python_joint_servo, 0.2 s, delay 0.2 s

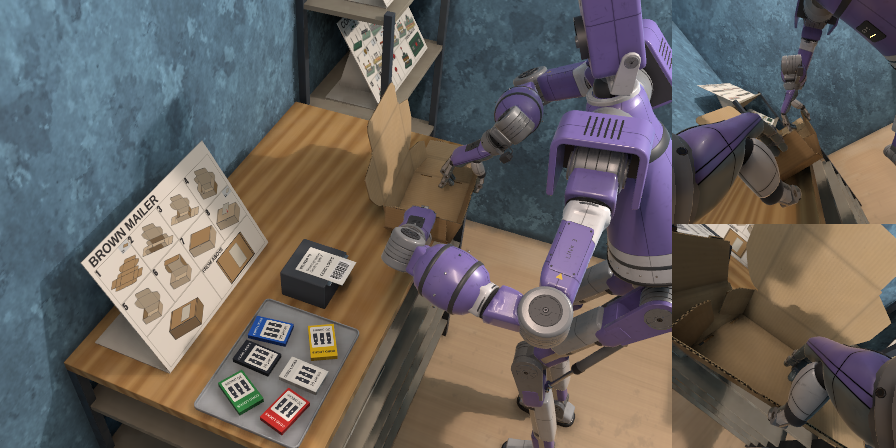R joints 74 33 -78 138 21 -104 82, 362 -32 877, -5 0 -100, 99 9 -5, 61, tips 15 16 124, 21 102 125, 4 80 125, -12 80 121. L joints 19 64 5 108 124 -73 -75, 372 253 940, 5 -42 -90, -12 90 -43, 54, tips 15 -12 124, 21 -81 125, 4 -82 125, -13 -82 122. Torso joints 430. Base. Camera 67 1389 2067, 30 -66 -68, -91 -41 0
right.servo_j([1.293, 0.570, -1.364, 2.401, 0.373, -1.817, 1.427])
right.gripper.move(0.061)
right.move_thumb(0.015, 0.016, 0.124)
right.move_index(0.021, 0.102, 0.125)
right.move_middle(0.004, 0.080, 0.125)
right.move_ring(-0.012, 0.080, 0.121)
left.servo_j([0.331, 1.124, 0.086, 1.884, 2.163, -1.282, -1.303])
left.gripper.move(0.054)
left.move_thumb(0.015, -0.012, 0.124)
left.move_index(0.021, -0.081, 0.125)
left.move_middle(0.004, -0.082, 0.125)
left.move_ring(-0.013, -0.082, 0.122)
torso.move(0.430)
base.move(0.000, 0.000, 0.000)

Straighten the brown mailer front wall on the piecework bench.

right.gripper.move(0.053)
right.move_thumb(0.015, 0.019, 0.124)
right.move_index(0.021, 0.103, 0.125)
right.move_middle(0.004, 0.072, 0.125)
right.move_ring(-0.012, 0.072, 0.122)
left.move_middle(0.004, -0.081, 0.125)
